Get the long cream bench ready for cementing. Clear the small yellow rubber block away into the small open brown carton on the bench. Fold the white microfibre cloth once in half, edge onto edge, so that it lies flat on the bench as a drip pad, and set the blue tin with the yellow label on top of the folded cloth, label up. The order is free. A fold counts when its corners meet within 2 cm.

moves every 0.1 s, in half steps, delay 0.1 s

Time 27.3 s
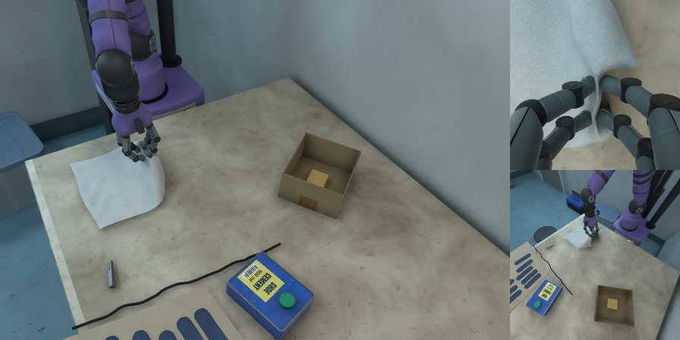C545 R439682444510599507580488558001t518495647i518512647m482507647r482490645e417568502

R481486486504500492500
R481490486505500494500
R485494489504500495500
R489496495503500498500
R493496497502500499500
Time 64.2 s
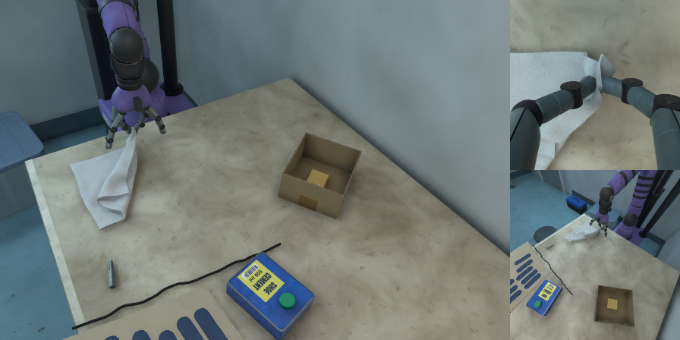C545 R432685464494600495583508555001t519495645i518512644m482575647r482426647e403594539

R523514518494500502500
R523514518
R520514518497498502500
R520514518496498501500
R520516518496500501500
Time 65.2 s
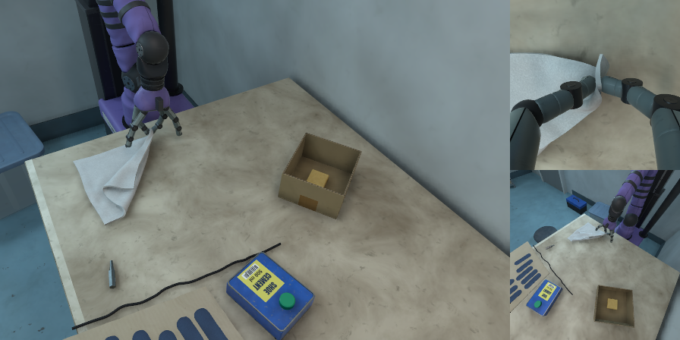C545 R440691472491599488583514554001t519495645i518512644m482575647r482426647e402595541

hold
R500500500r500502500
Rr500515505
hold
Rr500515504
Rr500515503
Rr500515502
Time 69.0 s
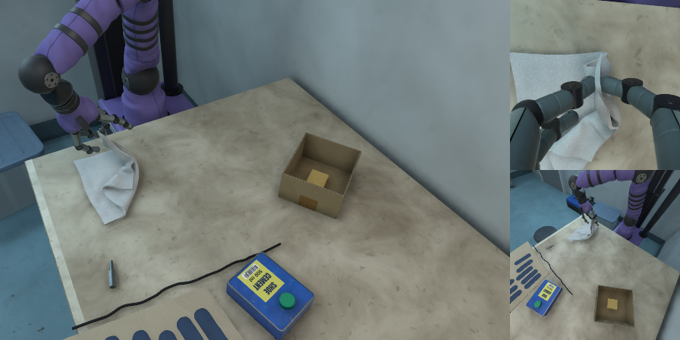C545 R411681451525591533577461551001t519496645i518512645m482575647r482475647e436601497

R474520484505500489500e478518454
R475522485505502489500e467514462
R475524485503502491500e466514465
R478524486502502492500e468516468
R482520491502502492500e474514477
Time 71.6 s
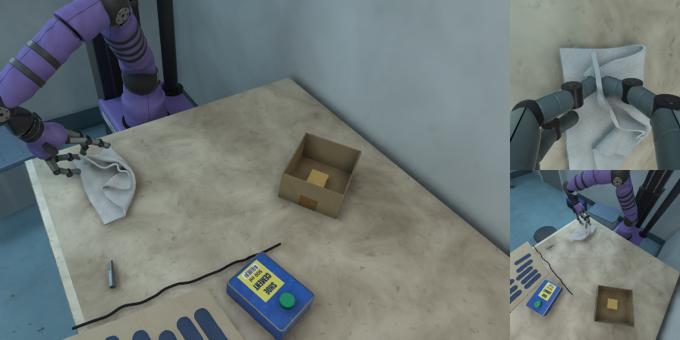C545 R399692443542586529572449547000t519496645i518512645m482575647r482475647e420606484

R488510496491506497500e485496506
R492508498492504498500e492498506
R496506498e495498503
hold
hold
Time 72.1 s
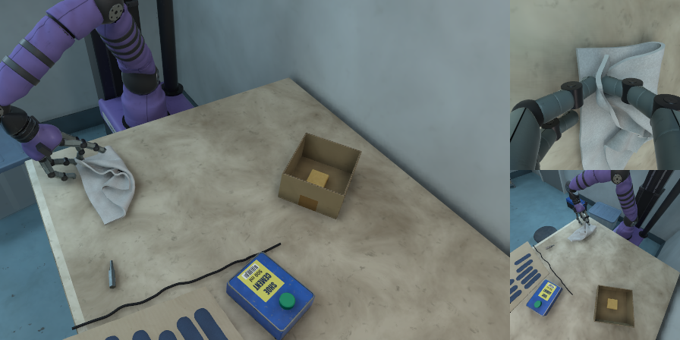C545 R397695442545587522573451548000t519496645i518512645m482575647r482475647e417606485

hold
hold
hold
R499500503
hold
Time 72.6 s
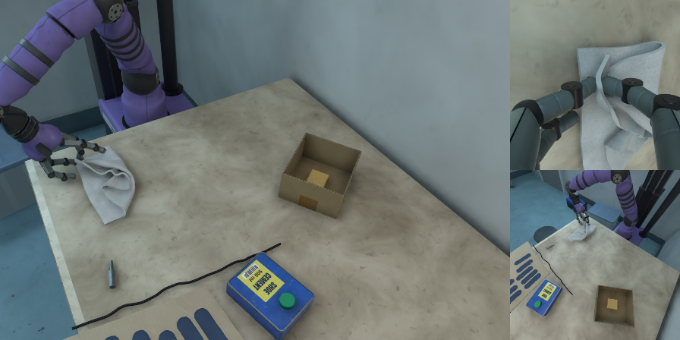C545 R397695442545587522573451548000t519496645i518512645m482575647r482475647e417606485

hold
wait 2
R498500501504500502500
R497500502506498505500
R496500505510496508500
R494498509511494509500
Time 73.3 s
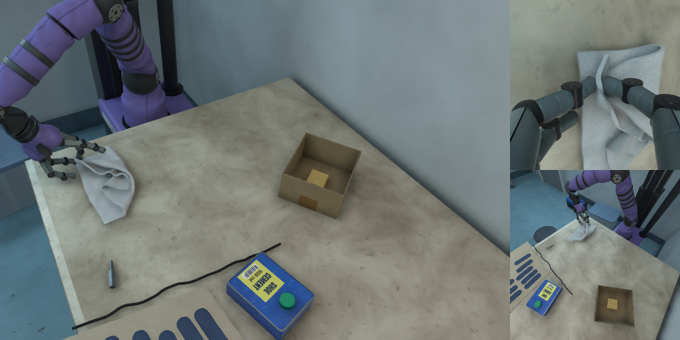C545 R397695443542587525573451547000t519496645i518512645m482575647r482475647e418606484

R495498506512492511500
R495500506515492511500
R495502506515494511500
R496500508512494511500
R499498506511494509500
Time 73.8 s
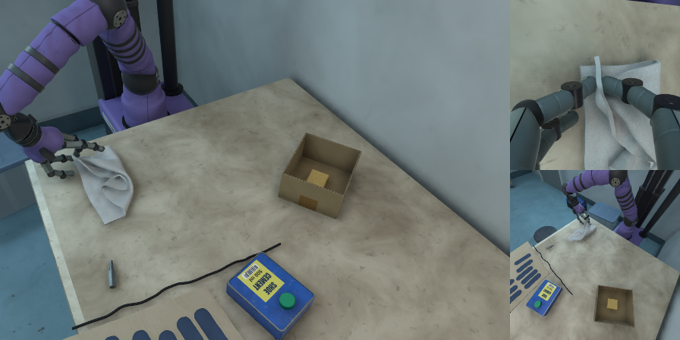C545 R395695445531587539575453545000t519496645i518512645m482575647r482475647e421608481

R498500504507496507500
hold
R498500501501500502500
R500500500
hold
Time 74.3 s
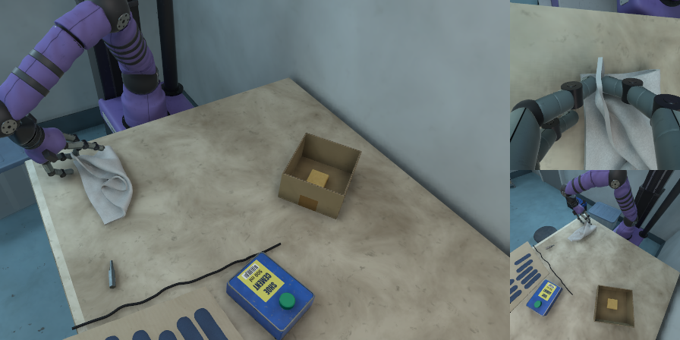C545 R394695446526586543577454545000t519496645i518512645m482575647r482475647e422609480

hold
R498498504
R497498507
hold
hold
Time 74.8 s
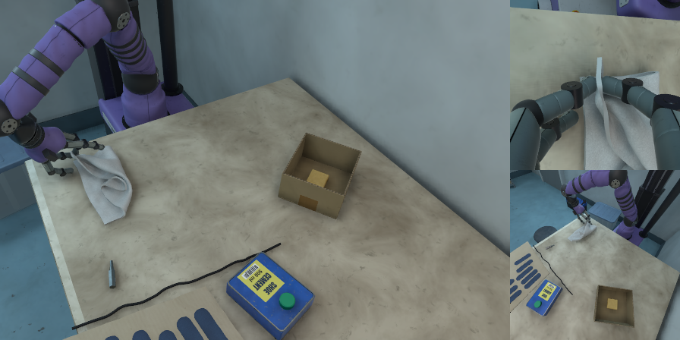C545 R394695447526586543577454545000t519496645i518512645m482575647r482475647e422608481

hold
Rt500487502i500510502
hold
Rt500486502
Rt500488501i500510501
Ri500509500
Ri500509500
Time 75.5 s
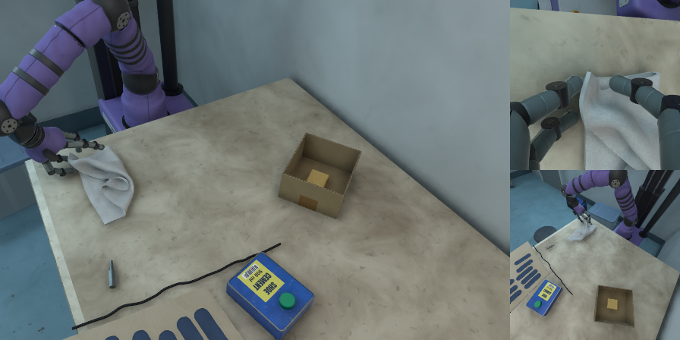C545 R394695447526586544577454545029t519478647i518524647m482575647r482475647e422608481

hold
hold
hold
hold
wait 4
R492500498
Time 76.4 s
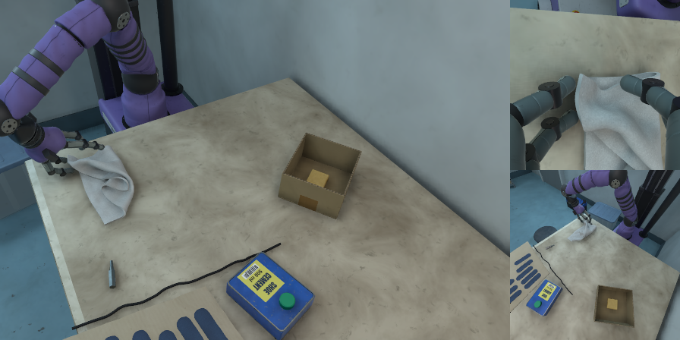C545 R394695447526586544577454545039t519475647i518531647m482575647r482475647e422608481

R483496493
R478488489496502501500
R476480487492504503500
R484468487489504505500
R494460487486506507500
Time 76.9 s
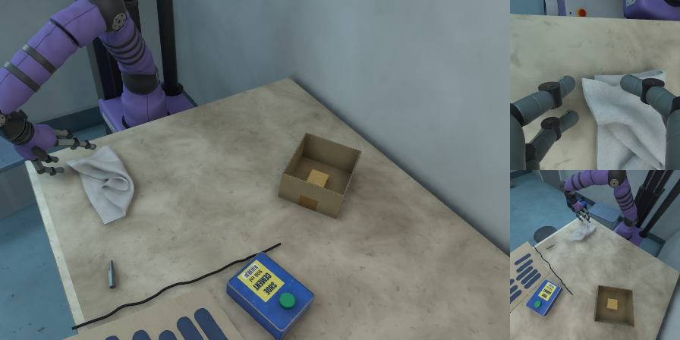C545 R389690444525589538578458546040t519475647i518531647m482575647r482475647e420608482

R502456489482506510500
R508458487482508510500e517476542
R515460487482508513500
R523464487483508514500
R528470488485510513500
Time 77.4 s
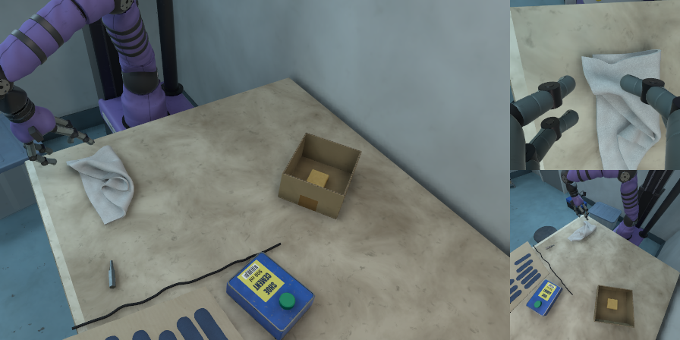C545 R392679440517596521586475545040t519475647i518531647m482575647r482475647e423601494

R533476487486510512500
R538476488486508512500
R542478490486506512500
R542482490488506511500
R543486492490506510500
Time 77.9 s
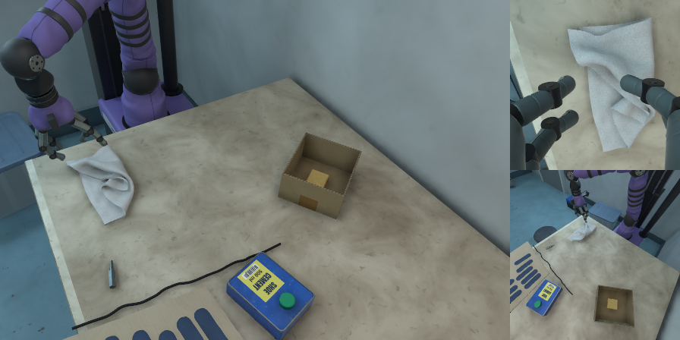C545 R402673436507599508591491541040t519475647i518531647m482575647r482475647e426596507

R543490492490506510500
R541492493491506508500
R533496494495504506500
R524500496495502503500
R510500498497502502500
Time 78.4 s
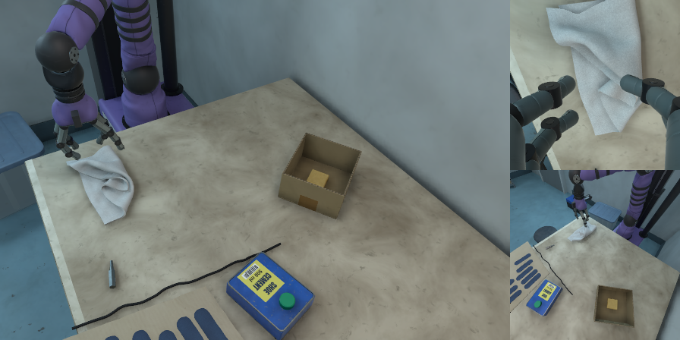C545 R411672434500600501593500537040t519475647i518531647m482575647r482475647e426595513

hold
R500500500
hold
Rt500504500i500497500m500497500r500503500
R508504497i500495500m500491500r500504500
R518510495m500488500r500503500
R529516490i500495500m500489500
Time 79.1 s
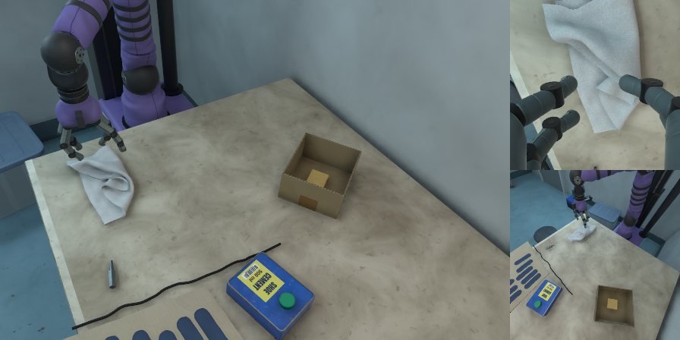C545 R413673433500600500593500536033t519479647i518528647m482568647r482478647e427595513

R535518488i500495500m500489500
R541520486i500495500m500489500
R543520485m500489500
R540520484m500489500
R539520485m500489500
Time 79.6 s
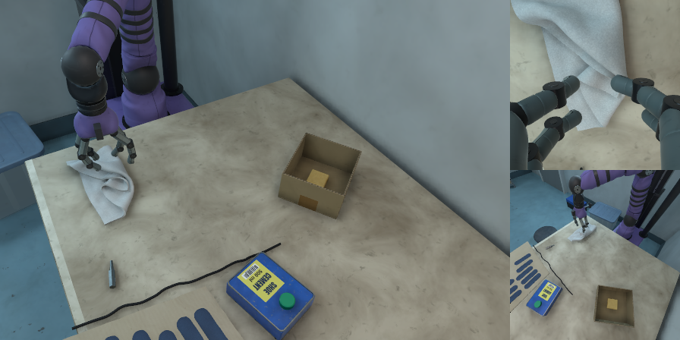C545 R424678430499600500593501536026t519479647i518522646m482551647r482479647e431596509

R541520486m500489500
R540520487m500488500
R530516491m500488500
R523512494m500488500
R512506496m500488500
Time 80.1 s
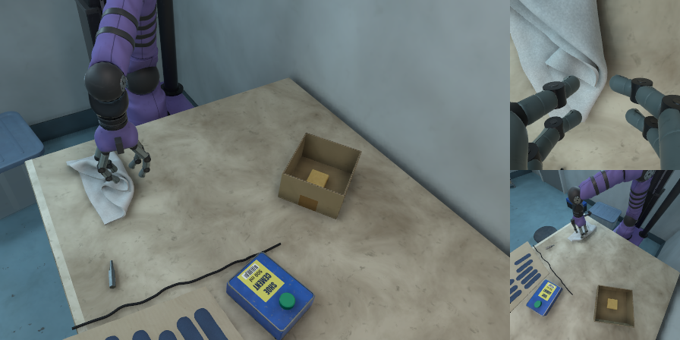C545 R434683426499600500593501536026t519479647i518521646m482534647r482479647e435598505

Rr500501500
Rt500504498i500494498m500497498r500506498
Rt500500499i500500501m500495500r500501500
Rt500499500i500501500r500499500
R499500498497506499500
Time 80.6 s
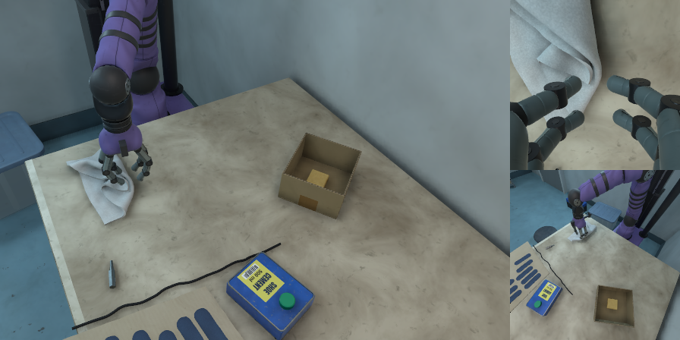C545 R435684426500600500593500537022t519481646i518519646m482524646r482481646e435598505

R498500497494514499500i500501500
R499502496492520498500
R500504493489526498500
R500508493489528498500
R499510496489528498500
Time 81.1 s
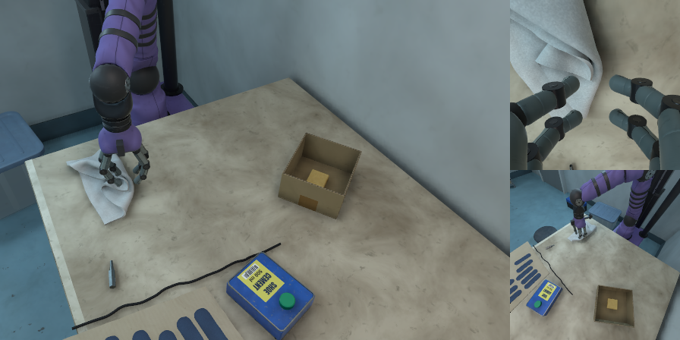C545 R434685424500600493598501519026t519479647i518521646m482521647r482479646e434597508

R498512497487530499500
R498514497486528497500
R498518497489524498500
R496522498492520498500
R499522498493514500500
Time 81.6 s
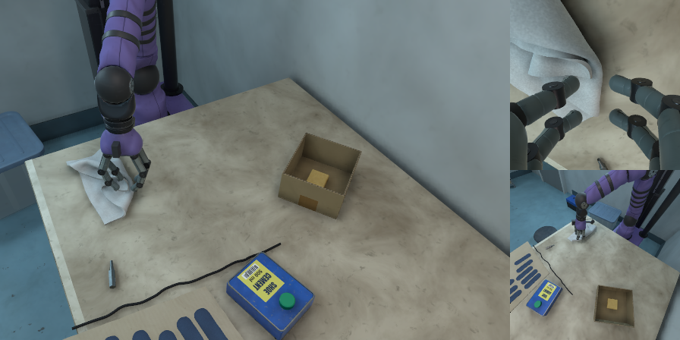C545 R434689423499598482600500494026t519479647i518521647m482521647r482479646e434596511

R499518498496508501500
hold
R498502501
hold
hold
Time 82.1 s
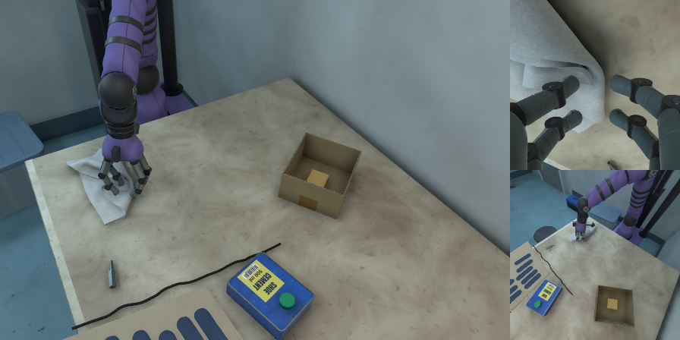C545 R434692423498598479599500488026t519479647i518521647m482521647r482479646e434596511

hold
R500500500
R500502500
R498502501
R497502499
R497502499
R500504500
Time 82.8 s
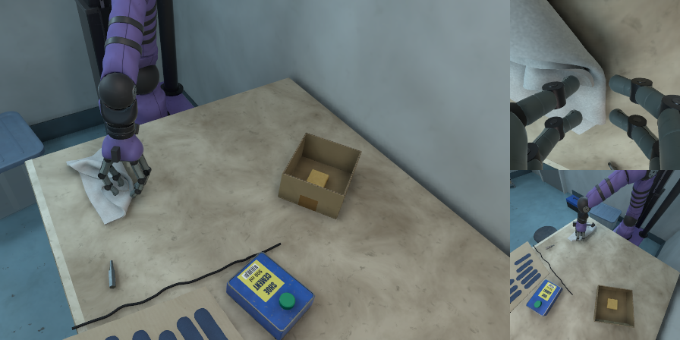C545 R433693422498598479599500488026t519479647i518521647m482521647r482479646e434596510

R501504502
R500504500
hold
R500502500
R500504500
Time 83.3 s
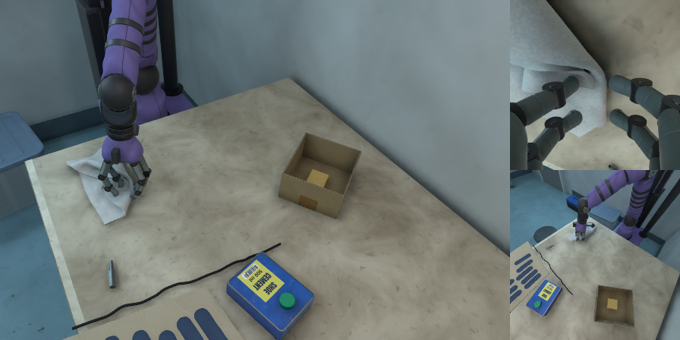C545 R433694422498598479599500489026t519479647i518521647m482521647r482479646e434596510

R498504501e509502499
R498504501
hold
R499502498
R500504500
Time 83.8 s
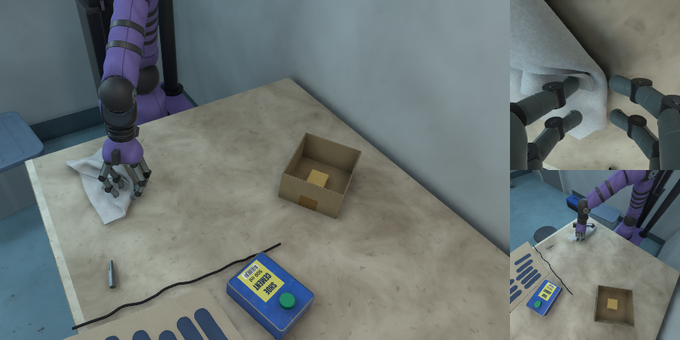C545 R433695423498598479599500489026t519479647i518521647m482521647r482479646e436596510

R500504500
hold
hold
R503500501
R507500500
R510502498t499500500
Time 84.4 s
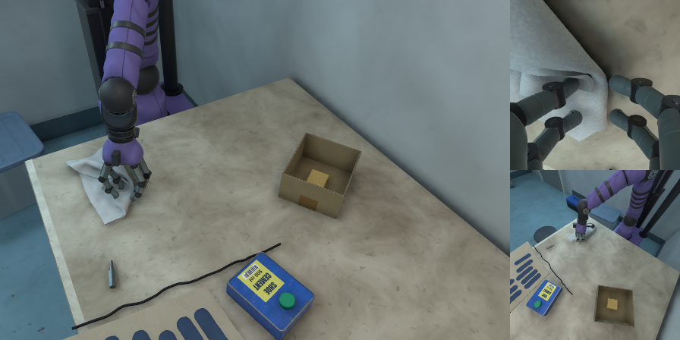C545 R434696422497598479599500489026t519479647i518521647m482521647r482479646e436597509

R510502498
R509500496
R508500497
R509500499
R509500499
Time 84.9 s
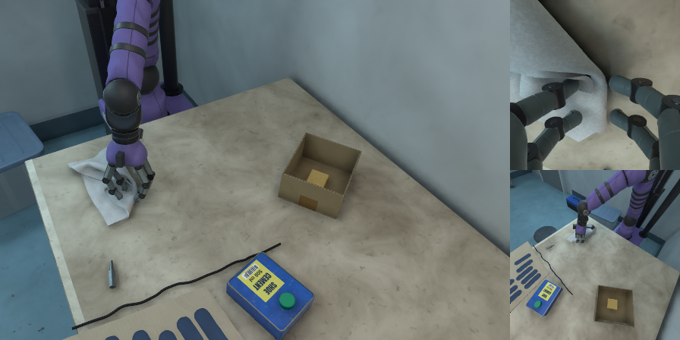C545 R436696422497598479599500488026t518479647i518521647m482521647r482479646e437597509

Rt501501500
hold
hold
R498490501
R498482501
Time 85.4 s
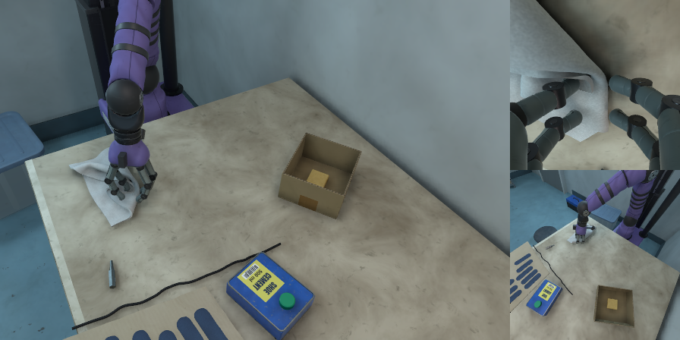C545 R437696422497598479599500489026t519479647i518521647m482521647r482479646e438597509

R498478501
R498478501
R498486501
hold
hold
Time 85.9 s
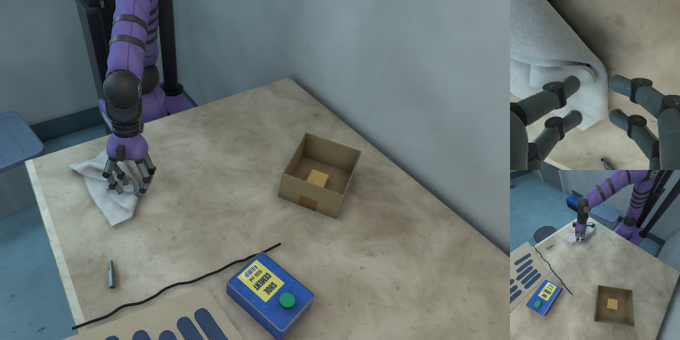C545 R437691422498598479599500489025t519480647i518521647m482521647r482479646e436596511

hold
R497498499500494500500t500503500i500497500m500497500r500502500
R497498499500488500500t500505500i500495500m500494500r500504500
R497498502500482500500t500505500r500504500
R497498502500476500500i500496500r500504500
R494498502500472500500t500505498i500492498m500492497r500507498
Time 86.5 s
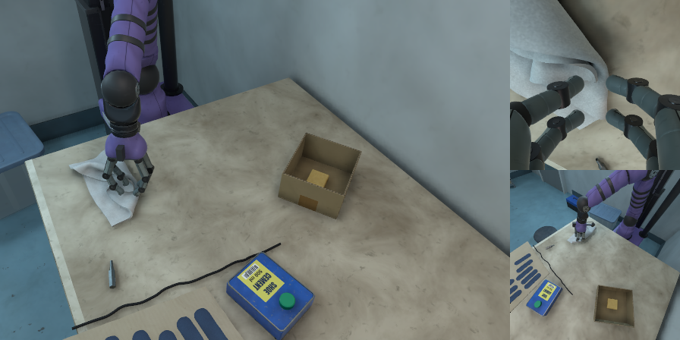C545 R436691422500598479600500500016t519484647i518517647m482516647r482483646e434596511

R495498503500474500500t500501500i500499500m500499500r500501500
R498498504500480500500t500499500r500500501
R499500503500484500500t500498501r500499501
hold
hold
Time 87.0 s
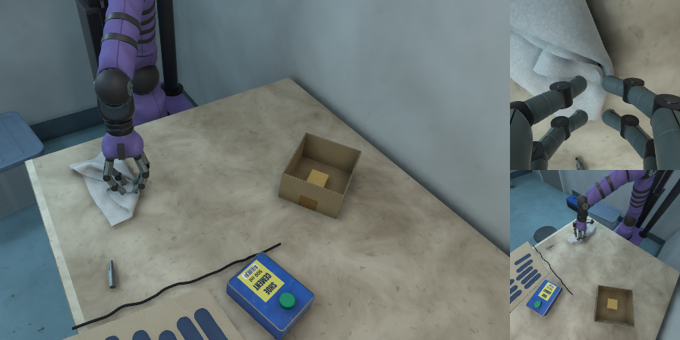C545 R435691423504598480598500519013t519485646i518515646m482515647r482485647e433596511

hold
R503502501
R503506501
R503508501
R501508502
R503506501
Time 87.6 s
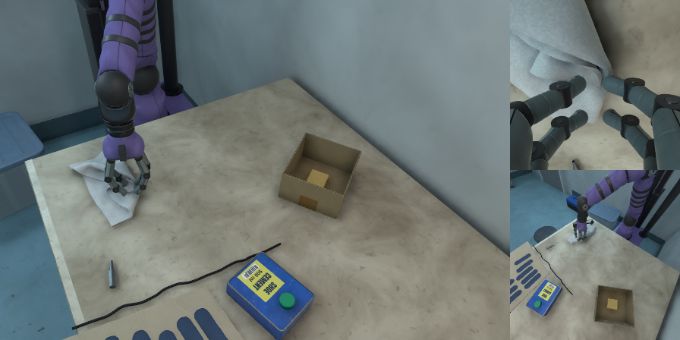C545 R436692423504598480598500519014t519485646i518515646m482515647r482485647e433596511

R503506501
R503508501
R504508502
R504508502
R503508501
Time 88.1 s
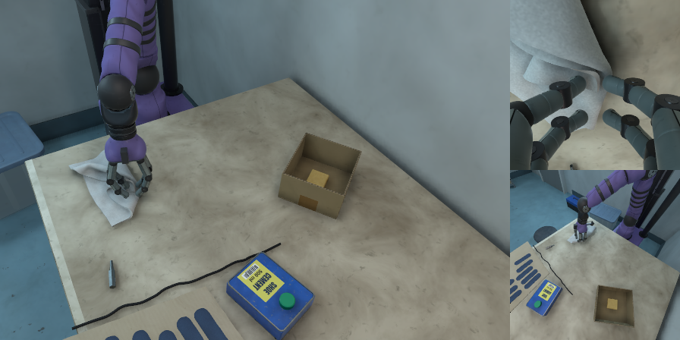C545 R437694423504598480598500519014t519485646i518515646m482515647r482485647e434596510

hold
hold
R500500500
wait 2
R499502503
R496504505
hold
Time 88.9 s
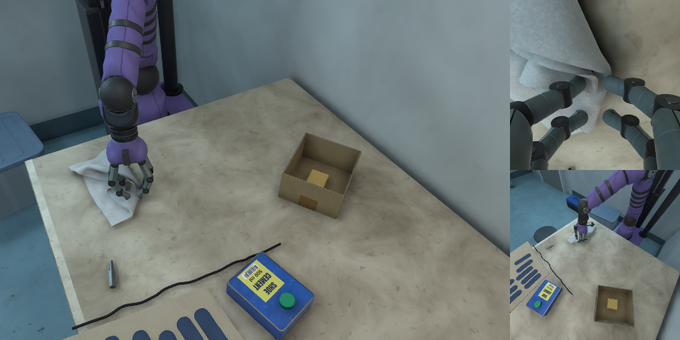C545 R437695423504598480598500519014t519485646i518515646m482515647r482485647e434596510

hold
hold
Rt500521492
hold
Rt500517493
hold
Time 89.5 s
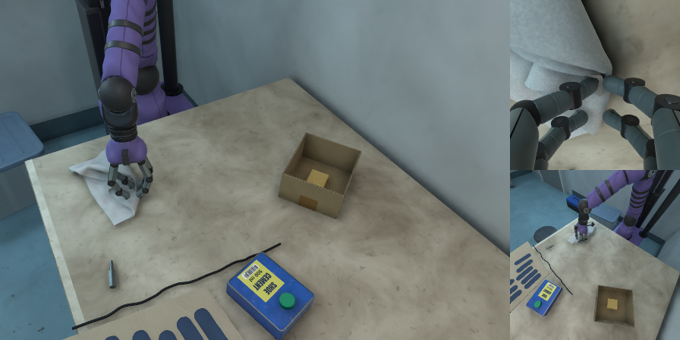C545 R437696424504598480598500519000t519502641i518517647m482515647r482485647e434596510

hold
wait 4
Rt500478508
hold
Rt500481506
hold
